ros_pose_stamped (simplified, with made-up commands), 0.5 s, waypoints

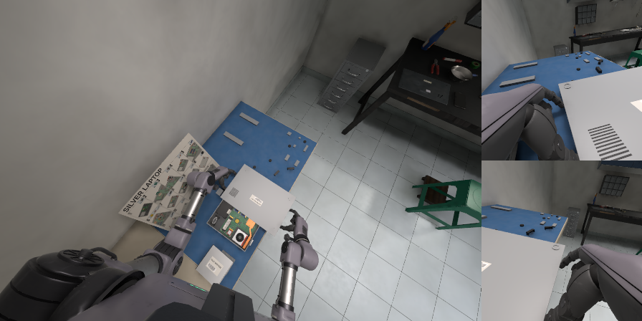R 308 -202 827, 14 43 -89, 93 -37 -2, 57, tips 15 -3 125, 25 95 126, 5 44 74, -11 40 66, -27 38 60. L 404 149 827, -11 -44 -89, -98 17 3, 57, tips 14 2 124, 25 -95 126, 5 -44 74, -11 -40 66, -27 -38 59. Base. Head 19 69. Camera 213 18 1710, 34 12 -93, 32 -95 0
right_pose: {position: {x: 0.3079, y: -0.2021, z: 0.8267}, orientation: {x: -0.806, y: -0.546, z: -0.184, w: 0.140}}
right_gripper: {position: 0.0568}
right_thumb: {thumb_x: 0.0146, thumb_y: -0.0025, thumb_z: 0.1248}
right_index: {index_x: 0.0249, index_y: 0.0949, index_z: 0.1258}
right_middle: {middle_x: 0.0050, middle_y: 0.0435, middle_z: 0.0741}
right_ring: {ring_x: -0.0113, ring_y: 0.0402, ring_z: 0.0659}
right_little: {little_x: -0.0271, little_y: 0.0378, little_z: 0.0596}
left_pose: {position: {x: 0.4037, y: 0.1486, z: 0.8269}, orientation: {x: 0.627, y: -0.743, z: 0.139, w: 0.189}}
left_gripper: {position: 0.0565}
left_thumb: {thumb_x: 0.0143, thumb_y: 0.0025, thumb_z: 0.1240}
left_index: {index_x: 0.0249, index_y: -0.0946, index_z: 0.1257}
left_middle: {middle_x: 0.0050, middle_y: -0.0435, middle_z: 0.0743}
left_ring: {ring_x: -0.0113, ring_y: -0.0402, ring_z: 0.0658}
left_little: {little_x: -0.0271, little_y: -0.0377, little_z: 0.0590}
base: {forward: 0.0000, left: 0.0000, turn_left: 0.000}
head: {pan: 0.329, tilt: 1.199}

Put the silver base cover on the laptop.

right_pose: {position: {x: 0.3083, y: -0.2002, z: 0.8419}, orientation: {x: -0.805, y: -0.546, z: -0.184, w: 0.140}}
right_gripper: {position: 0.0571}
right_thumb: {thumb_x: 0.0151, thumb_y: -0.0025, thumb_z: 0.1238}
right_index: {index_x: 0.0247, index_y: 0.0951, index_z: 0.1257}
right_middle: {middle_x: 0.0050, middle_y: 0.0434, middle_z: 0.0739}
right_ring: {ring_x: -0.0114, ring_y: 0.0404, ring_z: 0.0658}
right_little: {little_x: -0.0271, little_y: 0.0380, little_z: 0.0593}
left_pose: {position: {x: 0.4034, y: 0.1455, z: 0.8425}, orientation: {x: 0.628, y: -0.742, z: 0.140, w: 0.188}}
left_gripper: {position: 0.0567}
left_thumb: {thumb_x: 0.0154, thumb_y: 0.0029, thumb_z: 0.1242}
left_index: {index_x: 0.0251, index_y: -0.0946, index_z: 0.1257}
left_middle: {middle_x: 0.0050, middle_y: -0.0435, middle_z: 0.0744}
left_ring: {ring_x: -0.0115, ring_y: -0.0402, ring_z: 0.0659}
left_little: {little_x: -0.0273, little_y: -0.0376, little_z: 0.0591}
